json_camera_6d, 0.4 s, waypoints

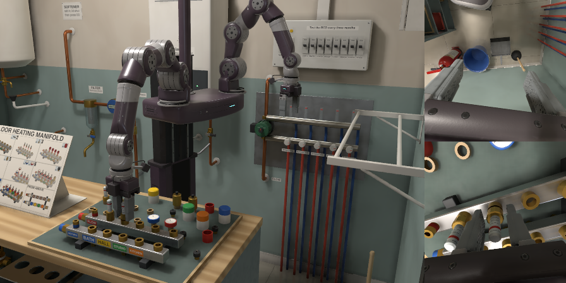R -271 224 1206, -1 96 28, 85 15 -51, 35. L 338 -130 1722, -1 96 28, 65 -21 73, 94. Base. Camera 1505, 0 -96 -28
{"right": {"position": [-0.271, 0.224, 1.206], "rotation": [0.534, -0.232, 0.813, 0.846, 0.154, -0.511], "gripper": 0.035}, "left": {"position": [0.338, -0.130, 1.722], "rotation": [-0.759, -0.186, 0.624, 0.651, -0.208, 0.730], "gripper": 0.094}, "base": [0.000, 0.000, 0.000]}

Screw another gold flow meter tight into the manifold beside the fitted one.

{"right": {"position": [-0.271, 0.225, 1.207], "rotation": [-0.376, -0.261, 0.889, 0.927, -0.100, 0.362], "gripper": 0.035}, "left": {"position": [0.338, -0.130, 1.722], "rotation": [-0.759, -0.186, 0.624, 0.651, -0.207, 0.730], "gripper": 0.094}, "base": [0.000, 0.000, 0.000]}
